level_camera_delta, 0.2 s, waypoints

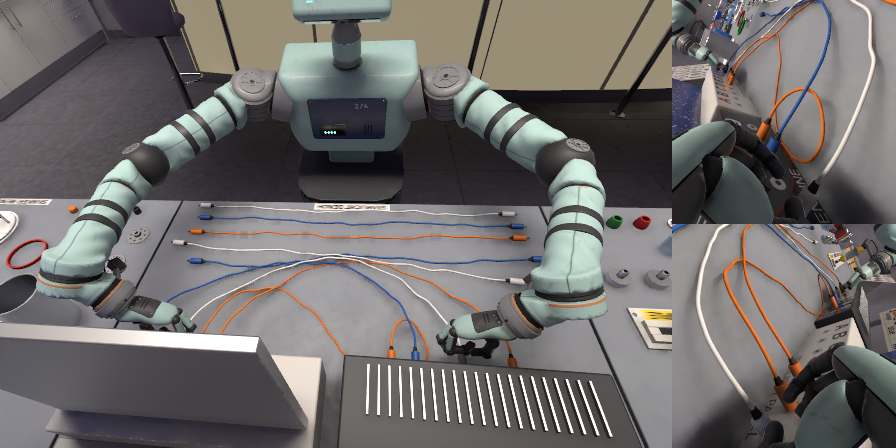R -329 575 234, -1 96 -28, 100 0 -3, 11, tips 14 23 90, 14 56 92, 5 36 62. L 180 574 197, -4 96 -28, 99 0 -14, 10, tips 14 -23 91, 14 -56 91, 5 -36 62. Base. Camera 634, -4 75 65, 100 6 0

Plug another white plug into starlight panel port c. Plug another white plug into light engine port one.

R499479501499499500499t500500500i500500500m500500499 L500480501499500500501t500500500i500500500m500500500
